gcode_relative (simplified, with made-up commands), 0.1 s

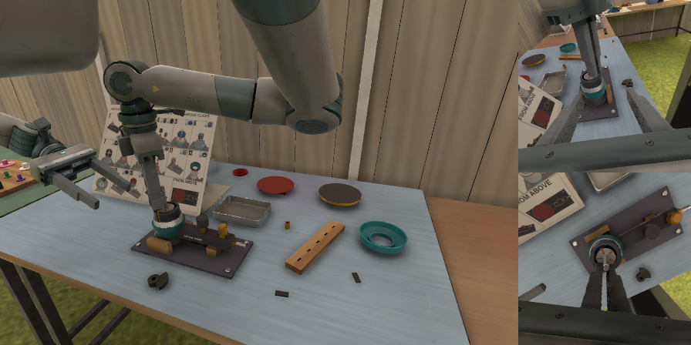R 290 44 121, 0 0 -100, -58 -81 0, 8. L 271 158 130, 0 -92 -40, -100 0 1, 78. Base. Camera -105 -379 431, 83 36 -42, 39 -92 -2

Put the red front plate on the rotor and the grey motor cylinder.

T1 G91 G1 X-6.1 Y-5.9 Z15.2 A-0.1 B0.1 C1.5 S9.0
